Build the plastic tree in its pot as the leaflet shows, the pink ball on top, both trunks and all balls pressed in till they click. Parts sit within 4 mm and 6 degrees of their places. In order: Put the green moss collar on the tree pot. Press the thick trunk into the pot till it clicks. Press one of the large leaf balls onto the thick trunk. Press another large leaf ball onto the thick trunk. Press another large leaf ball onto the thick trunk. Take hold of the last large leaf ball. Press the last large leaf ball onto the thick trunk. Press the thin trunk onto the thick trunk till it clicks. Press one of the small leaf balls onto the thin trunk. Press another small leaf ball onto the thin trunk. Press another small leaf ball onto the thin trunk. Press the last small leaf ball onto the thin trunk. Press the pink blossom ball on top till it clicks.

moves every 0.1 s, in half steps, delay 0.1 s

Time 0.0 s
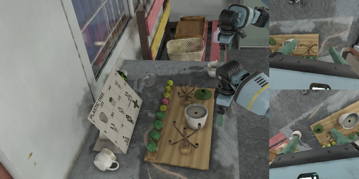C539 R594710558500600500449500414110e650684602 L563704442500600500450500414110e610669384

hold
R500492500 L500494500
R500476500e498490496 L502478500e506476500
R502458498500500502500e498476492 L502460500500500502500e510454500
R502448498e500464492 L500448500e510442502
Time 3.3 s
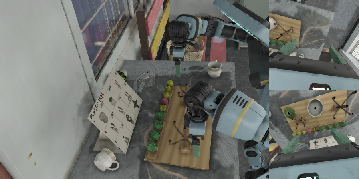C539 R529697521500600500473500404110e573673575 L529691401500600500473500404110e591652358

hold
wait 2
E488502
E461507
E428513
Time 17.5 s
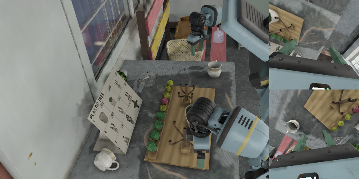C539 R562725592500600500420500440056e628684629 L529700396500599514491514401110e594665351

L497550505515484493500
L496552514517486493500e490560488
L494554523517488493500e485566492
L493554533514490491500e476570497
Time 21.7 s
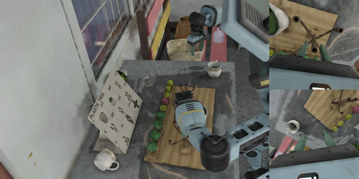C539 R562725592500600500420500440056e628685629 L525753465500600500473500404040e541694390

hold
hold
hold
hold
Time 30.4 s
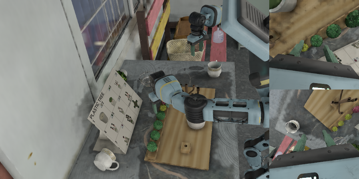C539 R562725592500600500420500440056e628684629 L499764518500600500412500452068e536700452

hold
hold
L500502500
hold
hold
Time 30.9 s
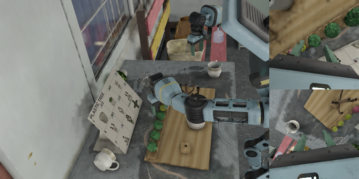C539 R562725592500600500420500440056e628684629 L498765518500600500412500452068e536701452

hold
L502510499
L501522498
L501538498
L499544498
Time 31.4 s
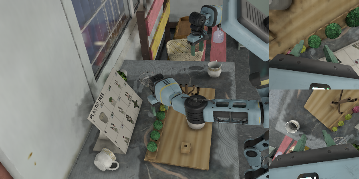C539 R562725592500600500420500440056e628684629 L498768518500600500412500452068e537703452

L500540500
L500528500
L502514501
hold
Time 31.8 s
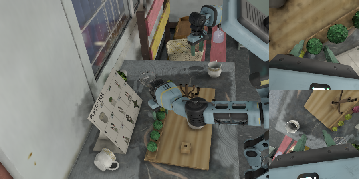C539 R562725592500600500420500440056e628684629 L498775518500600500412500452068e538707453

hold
L498500499
hold
L500500500
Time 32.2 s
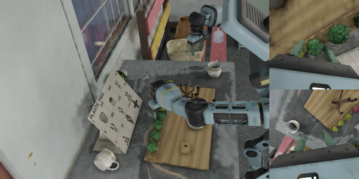C539 R562725592500600500420500440056e628684629 L498776518500600500412500452068e538707453

hold
hold
L500500500500500500471
hold
hold
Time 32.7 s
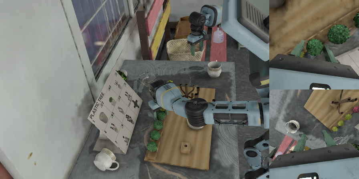C539 R562725592500600500420500440056e628684629 L498776518500600500412500452051e538707453

hold
hold
hold
L500482500e495484497
L500462500e493472496
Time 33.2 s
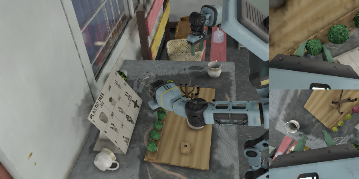C539 R562725592500600500420500440056e628684629 L498775518500600500412500452050e538707453

L504438501
L511422503
L525410505
L538408507
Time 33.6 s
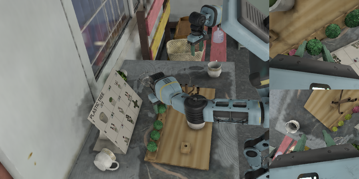C539 R562725592500600500420500440056e628684629 L501758518499600500412500452050e535698450

L547410509e493450485
L553414509e497450490
L562418510e500454494
L571424514e501458498
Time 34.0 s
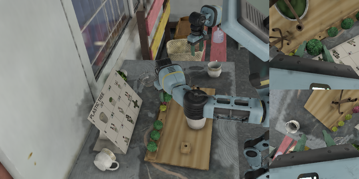C539 R562724592500600500420500440056e628684629 L512739521499600500412499452050e535687447

L582442517e503470503
L589450519e505474509
L596456519e508474512
L598466518e509478516
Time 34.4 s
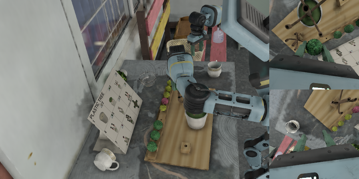C539 R562725592500600500420500440056e628684629 L531728525499600500412499452050e535681448

L594466519e511476522
L589472519e512482526
Re498504501 L568474517e511484524
L547484511499500498500e508490519
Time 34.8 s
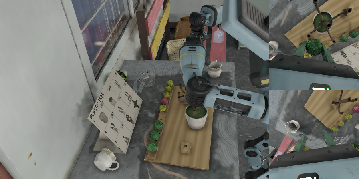C539 R562724592500600500420500440056e628684629 L548722529499600500412499452050e537677452

L525496505e503496510
Re500494500 Le503496503
hold
hold
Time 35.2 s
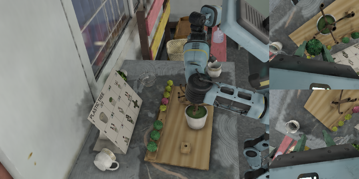C539 R562724592500600500420500440056e628684629 L552720530500600500412500452050e538675455

L498502501
hold
hold
hold
L500514500
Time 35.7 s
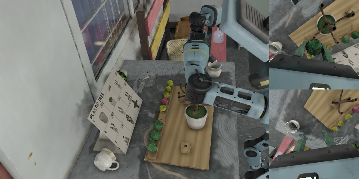C539 R562725592500600500420500440056e628684629 L552721530500600500413500452050e538676455

L501530502
L500538500
L499536498
L499530498
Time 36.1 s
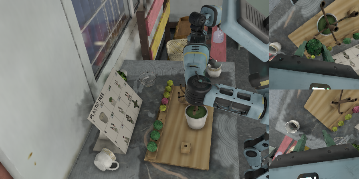C539 R562725592500600500420500440056e628684629 L552726530500600500412500452050e538678455

L499520498
L500512500
hold
L500500500
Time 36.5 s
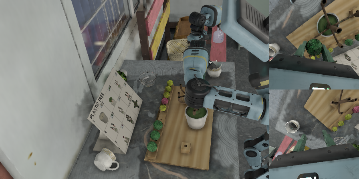C539 R562725593500600500420500440056e628684629 L552730530500600500413500452050e537681454

hold
L500500500
L500508500
L500516500
L500518500
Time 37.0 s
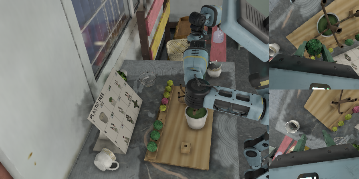C539 R562725592500600500420500440056e628684629 L552731530500600500413500452050e537682454

L500514500
hold
L500506500
hold
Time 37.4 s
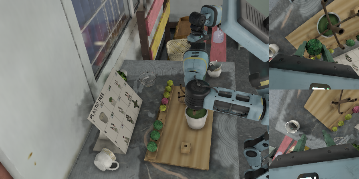C539 R562725592500600500420500440056e628684629 L552733530500600500413500452050e537683454

hold
hold
L499502498
L499498498
L500498500
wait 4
L500498500500500500518
hold
hold
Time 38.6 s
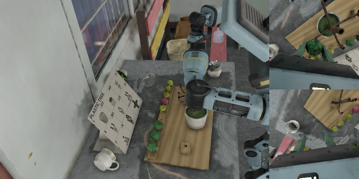C539 R562725592500600500420500440056e628684629 L552733530500600500413500452059e537683454

hold
hold
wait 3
L500482500
L498458499e503472497
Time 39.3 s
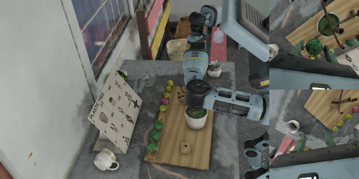C539 R562725592500600500420500440056e628685629 L552733530500600500413500452068e537682454

L490436495e504462493
L476430489e502464487
L446448475e495476470
L419476460e487492458
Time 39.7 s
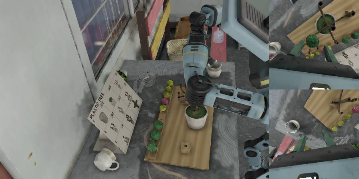C539 R562724593500600500420500440056e628684629 L550721529500600500413500452068e538676453

L402492455e485502452
L402502453e487510456
L405514456e488514455
L412540458e488526462
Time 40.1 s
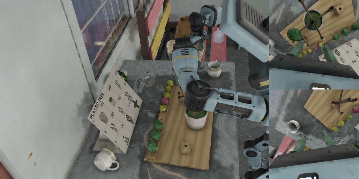C539 R562724592500600500420500440056e628684629 L528718518500600500412500452068e535677441

L422564463e490536467
L431574467e492538473
L439584471e493542477
L443590471
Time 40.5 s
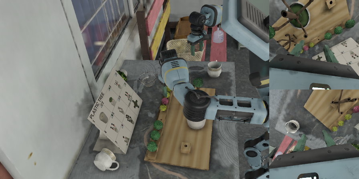C539 R562725592500600500420500440056e628684629 L512732510501600500412500452068e533685435

L444586475
L444586475
L447588477
L449582476
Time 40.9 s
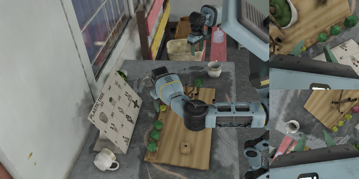C539 R562725592500600500420500440056e628684629 L502749505501600500413500452068e532693434

L461564481
L473544485e501514502
L486522494e501504502
L493506498501498502500
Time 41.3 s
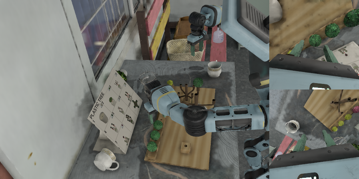C539 R562725592500600500420500440056e628684629 L493764500501600500413500452068e533700435

L501502502
hold
hold
hold
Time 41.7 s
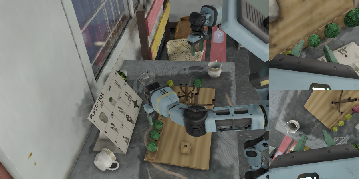C539 R562725592500600500420500440056e628684629 L492764500500600500413500451068e533700435

L502510499
L502522499
L502538499
L502548499
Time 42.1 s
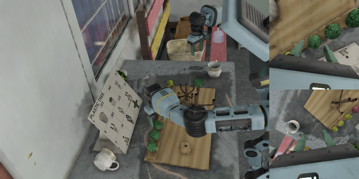C539 R562725592500600500420500440056e628684629 L493767500500600500413500451068e533702435

L502542499
L500528500
L501514502
hold
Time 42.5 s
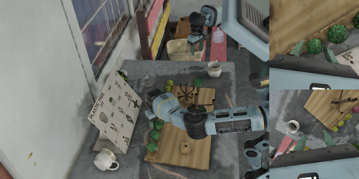C539 R562725592500600500420500440056e628684629 L493775500500600500413500451068e534707436

hold
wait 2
L500500500500500500471
hold
hold
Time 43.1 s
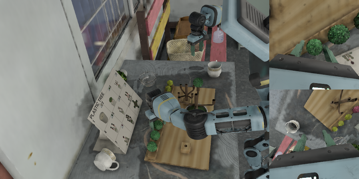C539 R562725592500600500420500440056e628684629 L493775500500600500413500451052e534707436

hold
hold
hold
L501484502
L502464501
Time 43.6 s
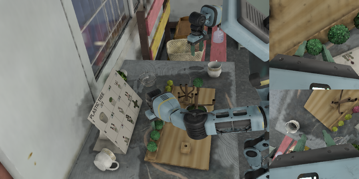C539 R562725592500600500420500440056e628684629 L493774500500600500413500451050e534706436

L511440503e494464487
L524424503e492456481
L544418501e494456473
L563422500e496462468
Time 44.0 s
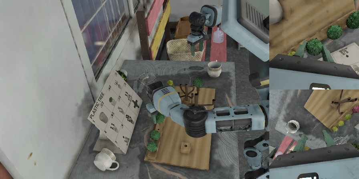C539 R562725593500600500420500440056e628684629 L498760501499600500413500451050e532698431

L571424499e497462470
L577426497e498464473
L577424499e500462481
L578422501e501460489
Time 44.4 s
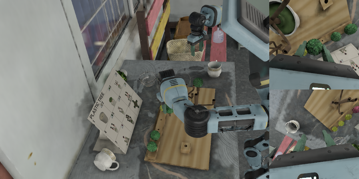C539 R562725592500600500420500440056e628684629 L514743501499600500413499451050e532690425

L582430502e502464493
L588436500e503468495
L594442500501500498500e503468497
L599456501e502474508
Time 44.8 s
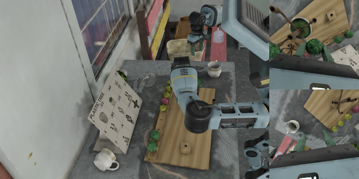C539 R562725592500600500420500440056e628684629 L533729501499600501413500451050e533682424

L601462502e504474511
Re498502501 L603468502e505476522
L602474504e504478528
L597486504499500496500e504484534
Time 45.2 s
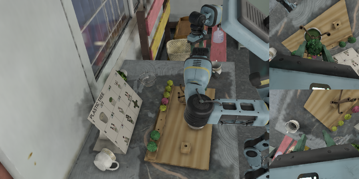C539 R562725592500600500420500440056e628684629 L552723502500600501413500451050e533678427

L577484506e505480530
L553492503
L528494502
hold
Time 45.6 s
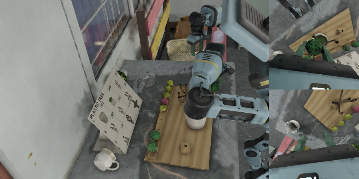C539 R562725592500600500420500440056e628685629 L567720503501600501413501451050e534674433

hold
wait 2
L501502502
hold
hold
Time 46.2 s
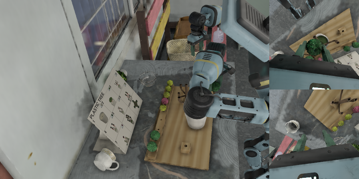C539 R562725592500600500420500440056e628685629 L567720503501600501413501451050e534674433

hold
L499514498
L501528498
L501536498
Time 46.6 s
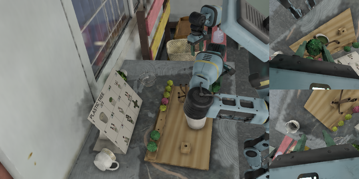C539 R562725592500600500420500440056e628685629 L567723503501600500413501451050e534676433

L501536498
L499530498
L500522500
L500512500
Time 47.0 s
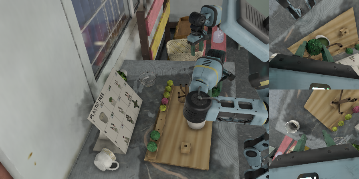C539 R562725592500600500420500440056e628685629 L567730503501600500413501451050e533680433

hold
hold
hold
L502508499
L502518499
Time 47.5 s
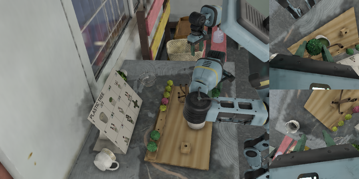C539 R562725592500600500420500440056e628685629 L567731503501600501413501451050e533680433

L502518499
L502514499
L500508500
hold
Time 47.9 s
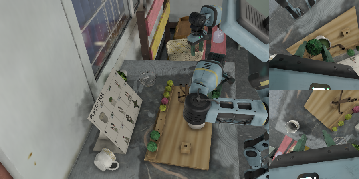C539 R562725592500600500420500440056e628685629 L567733503500600500413501451050e533682433

hold
hold
hold
L502502499
L502500499
L502498499
L500498500
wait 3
L500498500502500499518
